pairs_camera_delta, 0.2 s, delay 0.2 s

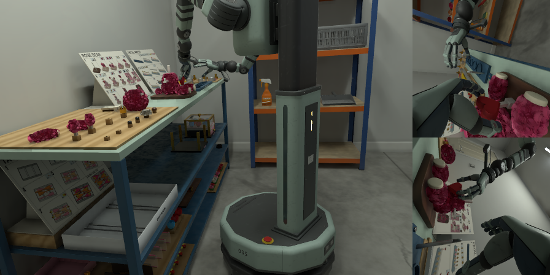R -43 -397 1806, -87 36 34, -48 -44 -76, 81, tips 13 -11 103, 18 89 104, 3 90 105, -11 90 102. L -126 -324 1645, -35 86 38, -31 28 -91, 62, tips 13 -3 104, 20 -74 105, 5 -80 105, -8 -36 49. Base. Camera 1026, -7 -96 -28

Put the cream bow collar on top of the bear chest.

R: position x=+0 y=+0 z=+0 rotation rx=+0.1 ry=+0.0 rz=+0.0 thumb thumb_x=+0 thumb_y=+0 thumb_z=+0 index index_x=+0 index_y=+0 index_z=+0 middle middle_x=+0 middle_y=+0 middle_z=+0 ring ring_x=+0 ring_y=+0 ring_z=+0 | L: position x=+2 y=-8 z=-3 grip=+1 thumb thumb_x=+0 thumb_y=+1 thumb_z=+0 index index_x=+0 index_y=-2 index_z=+0 middle middle_x=+0 middle_y=+2 middle_z=+0 ring ring_x=+0 ring_y=+2 ring_z=+5 | base forward=+0 left=+0 turn_left=+0.0
